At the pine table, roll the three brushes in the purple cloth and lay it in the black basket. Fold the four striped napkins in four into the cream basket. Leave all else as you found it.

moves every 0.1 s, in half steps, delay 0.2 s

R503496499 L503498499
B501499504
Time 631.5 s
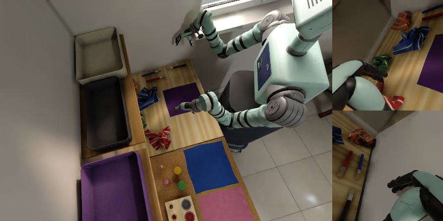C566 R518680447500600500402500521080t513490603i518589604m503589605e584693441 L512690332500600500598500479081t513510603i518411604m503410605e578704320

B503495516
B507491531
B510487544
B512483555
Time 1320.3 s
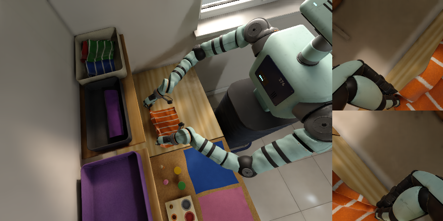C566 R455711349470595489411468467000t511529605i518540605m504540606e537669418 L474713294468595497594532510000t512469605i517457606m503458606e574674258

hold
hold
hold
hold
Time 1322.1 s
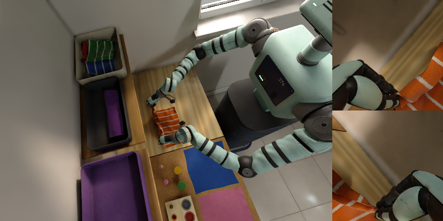C566 R462711351479598493408478468000t511529605i518540605m504540606e539670420 L480713295479598498597521512000t512469605i517457606m503458606e574674258

R530498504504500489500 L524500504500500487500
R530500506504500487500 L524502504500500487500
R530504506504502487500 L523504506502498488500
R530508506504502487500 L523504506502498488500
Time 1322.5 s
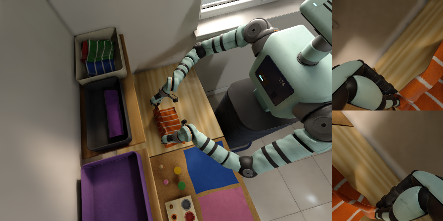C566 R469712352488599496406487469000t511529605i518540605m504540606e539669422 L485713296488599498598512513000t512469605i517457606m503458606e575675258

R530510506504502487500 L522506503503498486500
R530510506504502487500 L522506503503498486500
R530510506504502487500 L521506505503498486500
R529512508504502487500 L523508506503498486500
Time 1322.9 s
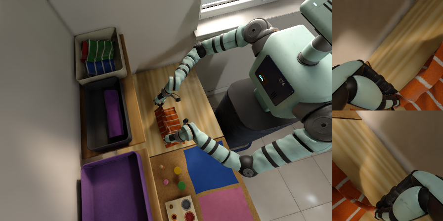C566 R476714354498600499405498470000t511529605i518540605m504540606e540670423 L490715297498600500599502515000t512469605i517457606m503458606e576676258

R532516506505502485500 L523512506501498484500
R533520507506502483500 L524514504502498482500
R533522507504502482500 L524512504504498482500
R533522507504502482500 L524512504503498484500
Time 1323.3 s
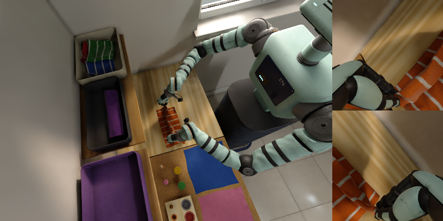C566 R482717355508600503405509471000t511529605i518540605m504540606e541671424 L495718298509600502598491516000t512469605i517457606m503458606e576677260

R528520505505502485500 L522512503501498485500
R522518503504502489500 L516512501502498488500
R520518503503502491500 L514512503502498488500
R520516503503502491500 L514510503502498488500e493496502
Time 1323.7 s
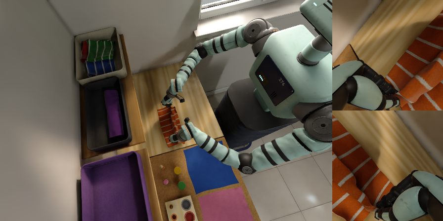C566 R489722357520598505406521473000t511529605i518540605m504540606e542672423 L499721299520598504596480517000t512469605i517457606m503458606e576678261

R512508502503500492500 L510504501e494496498
L504500499
R503496499500500500500
hold
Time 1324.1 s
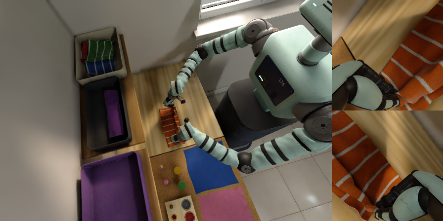C566 R493726358528596507408529475000t511529605i518540605m504540606e542673423 L502724300529596506594471518000t512468605i517457606m503458606e575678262

hold
hold
hold
R501502498499500502500 L501504498
R501506498 L499510496499500502500
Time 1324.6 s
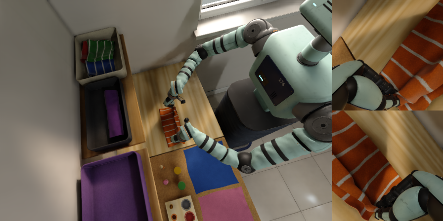C566 R493726358528596507408529475000t511529605i518540605m504540606e542673423 L502724300529596506594471518000t512468605i517457606m503458606e575678262

R503508499499500502500 L499512496
R503508499 L499512496499500504500
R503508499499500502500 L499512497
R503508497499500504500 L499512497501500503500
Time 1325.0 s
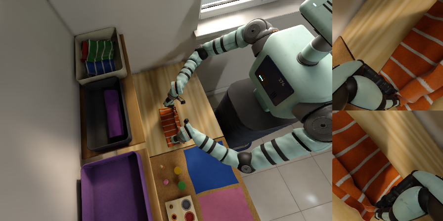C566 R493728357527596507407528475000t511529605i518540605m504540606e543674423 L502726299528596505594472518000t512468605i517457606m503458606e576678262

R503508497 L499512497501500503500
R503506499499500502500 L501510498
R502502501 L501506498499500502500
hold
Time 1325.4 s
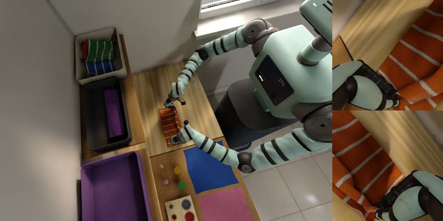C566 R493731357525597506407526475000t511529605i518540605m504540606e544675422 L501730299526596505595474518000t512469605i517457606m503458606e576679262

L503496499
hold
R503496499
R506494496 L508494496
R508492490 L511492493
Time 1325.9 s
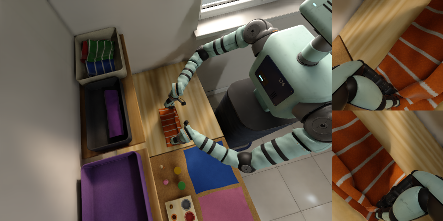C566 R493731357525597506407526474000t511529605i518540605m504540606e544676422 L501731298525597505595474518000t512469605i517457606m503458606e576679262

R508496488 L511496491
R508502490 L511502491
L508502494
hold
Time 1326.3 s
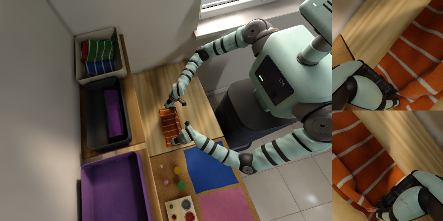C566 R494731355525597506407526474000t511529605i518540605m504540606e544676421 L502730297525597505595474518000t512469605i517457606m503458606e578680261

hold
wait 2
Rt502511497i500496499m500497498 Lt501488496i500507497m501502498
Rt502503498i500507501m499506499 Lt501497498i500496500m500495499
Rt501494499i500514501m499513500 Lt500508499i500488500m500487500
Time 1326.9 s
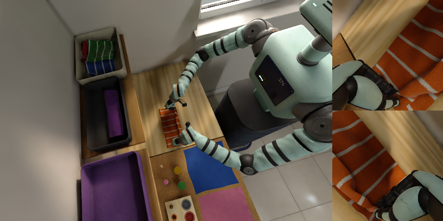C566 R494731355525597506407526474000t511529605i518540605m504540606e544676421 L503731297525597505595474518000t512469605i517457606m503458606e579680260

Rt501490499i500517500m500515500 Lt500511499m500489500
Ri500514500m500512499 Lt500512500i500485499m500487500
Rm500508499 Lt500507500i500491499m500493500
hold
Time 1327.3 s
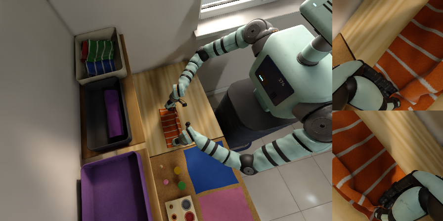C566 R494731355525597506407526474012t512526604i518551606m503551606e544676421 L503731297525597505595474518011t512473604i518450606m503448606e579680260

hold
hold
hold
hold
hold
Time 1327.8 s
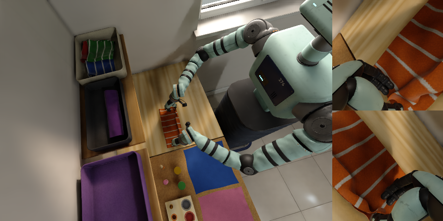C566 R494731355525597506407526474026t513520604i518559606m503559605e544676421 L503731296525597505595474518026t513480604i518442605m503442605e579680260

hold
L503496499
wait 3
R502490501499500502500 L504490499
R504482501 L504482499499500502500
R504480499501500503500 L504480499
R503478499499500504500 L506478500499500504500
R499470497498490506500 L512472496500506506500
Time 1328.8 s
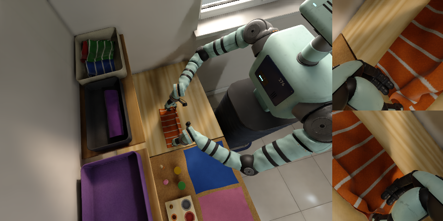C566 R495730355524597506407525474026t513520604i518559606m503559605e544676422 L503729296525597505595475518026t513480604i518441605m503442605e579680259

R496462492497480508500 L518464489499514508500
R497460490497476508500 L522460486499516508500
R496464492497474508500 L522460486499516508500
R495474490496470507500 L524468485500518506500
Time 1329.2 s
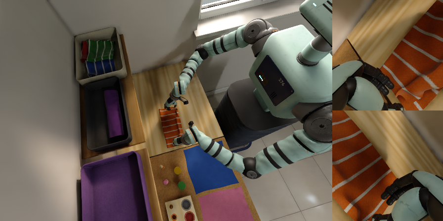C566 R494724354519598507408521467026t513520604i518559606m503559605e543674423 L505723295520598503597479514026t513480604i518441605m503442605e582680255

R494482485494466506500 L529476482500520506500
R492488485494464504500 L532476481502520507500
R492490485494464504500 L534478482502520507500
R494490485492464504500 L532478479502522507500
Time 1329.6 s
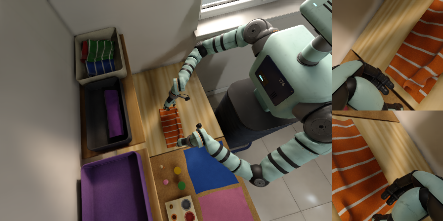C566 R492719352513599507417514446026t513520604i518559606m503559605e542671426 L511717292514599500599486500026t513480604i518441605m503442605e587680248

R494488485492464506500 L532476479502522507500
R492488485494466506500 L532476481502520507500
R492490487494466504500 L532476481502520507500
R492490487494464504500 L532478481503522505500
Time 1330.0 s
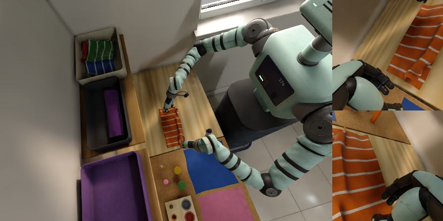C566 R490717348507600505435509425026t513520604i518559606m503559605e540669426 L517712287508600500598492484026t513480604i518441605m503442605e595678239

R492488485494464506500 L532478481502522507500
R494488485494464506500 L532478479502520507500
R496488486494466504500 L532478481501518504500
R496492492495480503500 L520486490501512503500
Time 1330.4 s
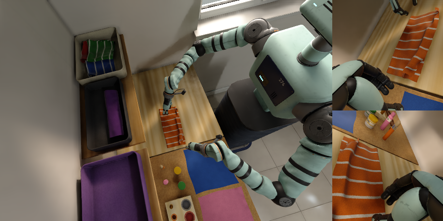C566 R487715345502600502457503410026t513520604i518559606m503559605e538667424 L524707283503600500595498468026t513480604i518441605m503442605e603674231

R500496500
L501498503500500500500
R501498503500500500500
hold
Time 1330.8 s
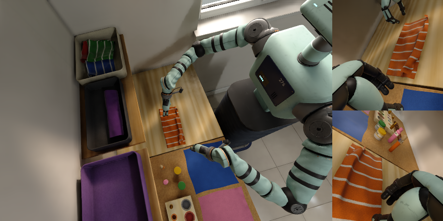C566 R486714343500600499472499404026t513520604i518559606m503559605e537666422 L528705280500600501591500459026t513480604i518441605m503442605e608672227

hold
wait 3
R501498503
hold
hold
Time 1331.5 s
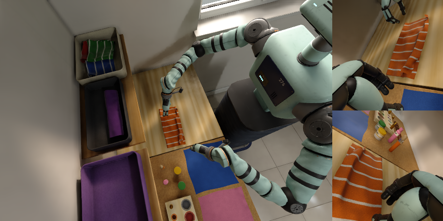C566 R486714343500600499473499404026t513520604i518559606m503559605e537666422 L528705280500600500591500459026t513480604i518441605m503442605e607672227

hold
R504498508499512502500 L489502507499492502500
R504500512497526503500 L474508514501484504500
R506502515494532504500 L468510519500482506500
R506502515494532504500 L468510519500482506500
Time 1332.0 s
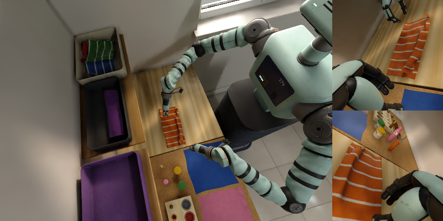C566 R486715344499600499469499405026t513520604i518559606m503559605e537667423 L527705281499600500592501462026t513480604i518441605m503442605e607673228

R504502514496530505500 L469510517500482506500
R504504512496530505500 L469510517502482507500
R506504513497530503500 L469510517501480509500
R506502513497530503500 L468512519499480508500
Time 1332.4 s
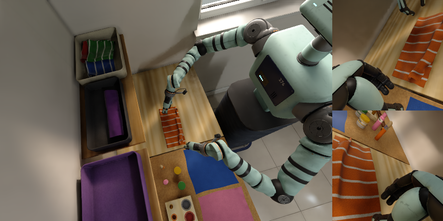C566 R487716347496600496447494415026t513520604i518559606m503559605e542670428 L519708285496600501597504475026t513480604i518441605m503442605e602678235

R506502513496532505500 L468510519500482506500
R506504513496532505500 L469510517500482506500
R504504512496530505500 L469510517500482506500
R504504512496530505500 L469510517500482506500
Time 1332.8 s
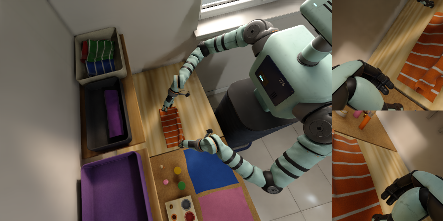C566 R488717349492600494429490430026t513520604i518559606m503559605e547675429 L512712289491600500599509489026t513480604i518441605m503442605e598683243

R505504510496532505500 L470510515500482506500
R504504512496532505500 L471510518500480506500
R506502513496530505500 L469510517499480508500
R506504513496528505500 L471512518500484506500
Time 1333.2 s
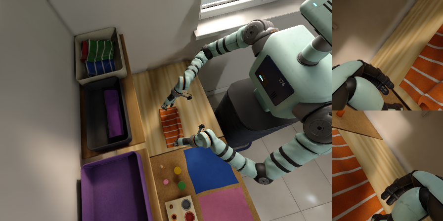C566 R488718352487599494415486450026t513520604i518559606m503559605e554682428 L504714292487599499599513503026t513480604i518441605m503442605e594686252

R503514510499518504500 L477518513501490504500
R501522504 L485524508
R499524504500500500500 L488528504
R500526506 L485528506
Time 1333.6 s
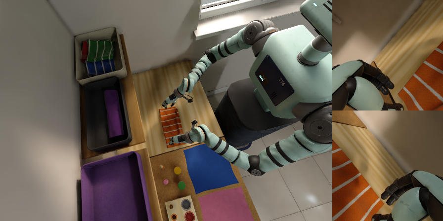C566 R489721354483598494407482468026t513520604i518559606m503559605e560687425 L497718296483599498597517515026t513480604i518441605m503442605e590688260

R500526506 L487528506
R500524506 L490526505
R501518503 L496518505
R504512501 L505512504
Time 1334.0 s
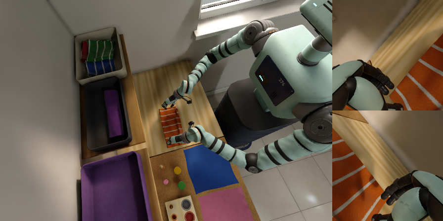C566 R488727356483598494407482468026t513520604i518559606m503559605e561688425 L494725297483599497597517515026t513480604i518441605m503442605e588688262

R506508500 L508510503e501498498
R508508501 L509508503
R510504501 L514502503
R512498502 L518498504
